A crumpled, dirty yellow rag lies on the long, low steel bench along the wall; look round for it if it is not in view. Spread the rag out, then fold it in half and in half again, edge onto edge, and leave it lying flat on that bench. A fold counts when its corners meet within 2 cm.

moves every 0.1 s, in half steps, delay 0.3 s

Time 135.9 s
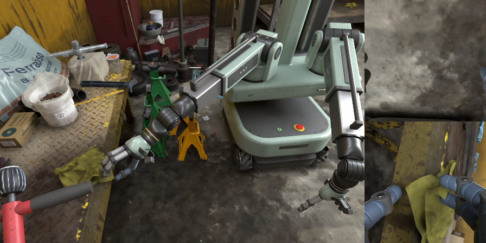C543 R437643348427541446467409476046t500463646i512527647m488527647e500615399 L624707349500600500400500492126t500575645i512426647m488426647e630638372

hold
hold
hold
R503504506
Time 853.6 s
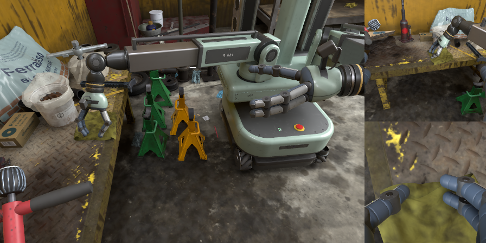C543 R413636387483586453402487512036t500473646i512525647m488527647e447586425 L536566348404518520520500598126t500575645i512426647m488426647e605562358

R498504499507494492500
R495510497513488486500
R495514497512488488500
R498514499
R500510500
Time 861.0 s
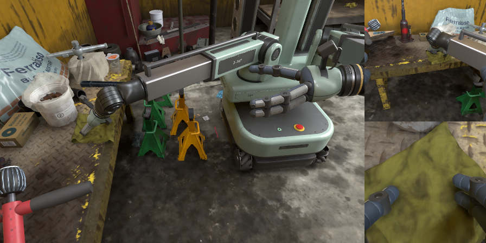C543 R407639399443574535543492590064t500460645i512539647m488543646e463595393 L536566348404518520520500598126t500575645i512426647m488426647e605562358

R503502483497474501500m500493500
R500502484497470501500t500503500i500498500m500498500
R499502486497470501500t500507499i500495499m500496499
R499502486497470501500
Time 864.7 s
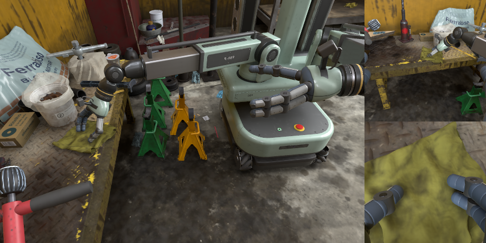C543 R405639389450575456427492568053t500466646i512533646m488539646e460594425 L536566348404518520520500598126t500575645i512426647m488426647e605562358

R500502500498466499500
R500502500498468499500
R500502500498470499500
R500502500498478499500
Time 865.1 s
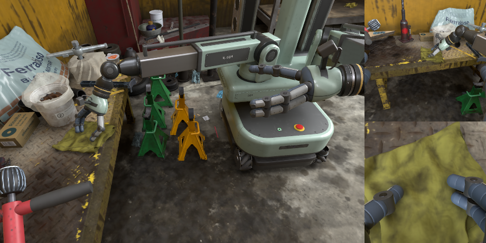C543 R406639389459574447416492554053t500466646i512533646m488538646e455594429 L536566348404518520520500598126t500575645i512426647m488426647e605562358

hold
hold
hold
hold
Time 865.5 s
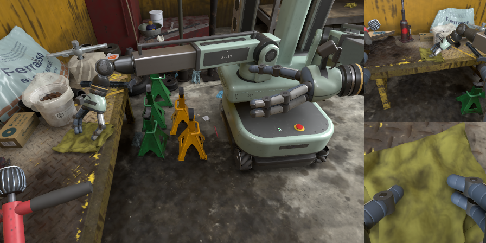C543 R406639389467574442409492541053t500466646i512533646m488538646e450595432 L536566348404518520520500598126t500575645i512426647m488426647e605562358

R501488498t500499500i500501501m500500501
R501476498t500494500i500506501m500503501
R507468500499512497500t500489500i500511501m500506501
R517470503501526498500t500488500i500512500m500507500
R526472503502540497500
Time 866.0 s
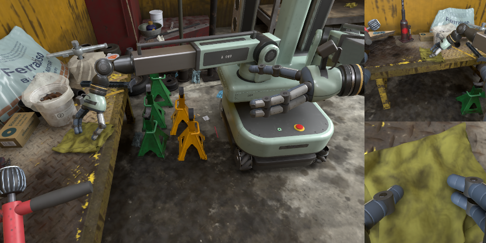C543 R406638389468574441409492540054t500465646i512534646m488539646e449594432 L536566348404518520520500598126t500575645i512426647m488426647e605562358

R533470503502550497500
R536470505501558494500
R539468504501562494500
R541468505501566494500
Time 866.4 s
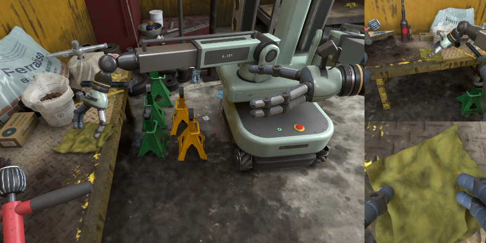C543 R408634389461575447416494553074t500454646i512545647m488545647e454590431 L536566348404518520520500598126t500575645i512426647m488426647e605562358

R542470504501570494500
R542474504501570494500
R539476504503568495500
R536480505503566495500
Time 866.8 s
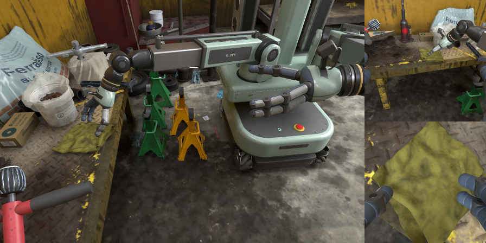C543 R414629391448577464440496580076t500453646i512546647m488546646e467586424 L536566348404518520520500598126t500575645i512426647m488426647e605562358

R535480504503562495500
R530484504500554496500
R526486503502544497500
R516492500501530498500
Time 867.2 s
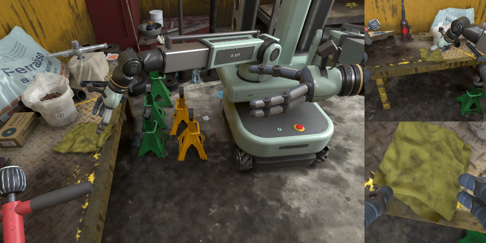C543 R421626392441580487474496597076t500453646i512546647m488546646e477582414 L536566348404518520520500598126t500575645i512426647m488426647e605562358

hold
hold
R502496501
hold
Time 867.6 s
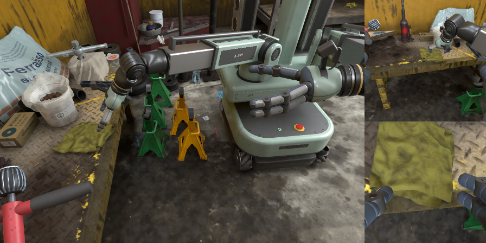C543 R424624393441581502498496600076t500453646i512546647m488546646e480579406 L536566348404518520520500598126t500575645i512426647m488426647e605562358

hold
R499506495500508500500t500505500i500495500m500495500
R495516488499518502500
R492526482499528502500i500495500m500495500
R490530478500534504500i500498500
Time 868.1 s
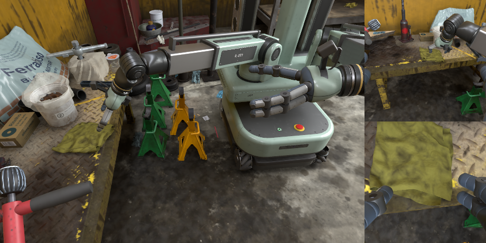C543 R425624393441581503500496600076t500453646i512546647m488546646e481579405 L536566348404518520520500598126t500575645i512426647m488426647e605562358

R489532475500536504500t500510499i500493500m500492500
R489534475500536504500t500504500i500497500m500497500
R491532476498534503500t500510499i500491499m500492499
R492528479498530503500t500496500i500502500m500503500
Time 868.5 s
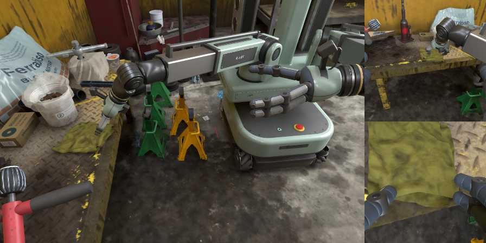C543 R423628390441580512515497599066t500458646i512541647m488541646e479583399 L536566348404518520520500598126t500575645i512426647m488426647e605562358

R494528487499520502500
R498528492
R501526498
R503520499
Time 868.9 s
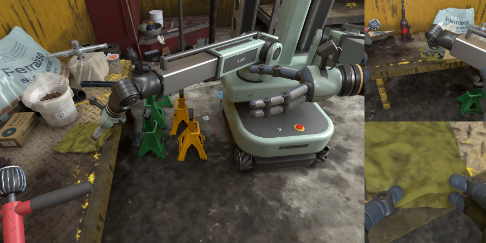C543 R421634387443579522534498594056t500463645i512536646m488536646e475588390 L536566348404518520520500598126t500575645i512426647m488426647e605562358

R502512501
R500506500
R500502500
hold
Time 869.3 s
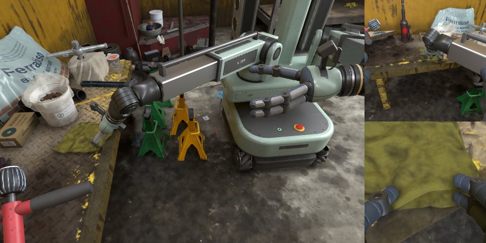C543 R421639386444579524536498593063t500459645i512540647m488540646e475592388 L536566348404518520520500598126t500575645i512426647m488426647e605562358

hold
R502502501496500502500
R502504501491502504500
hold
hold
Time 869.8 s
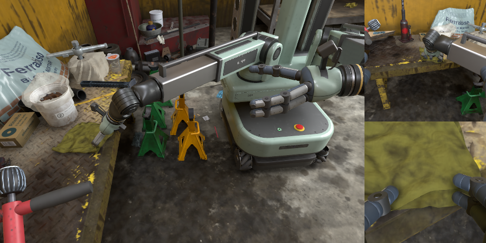C543 R421639386443579523536498593063t500459645i512540647m488540646e475593388 L536566348404518520520500598126t500575645i512426647m488426647e605562358

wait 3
R503504499500500500500
Rm500500501
hold
Rm500501501
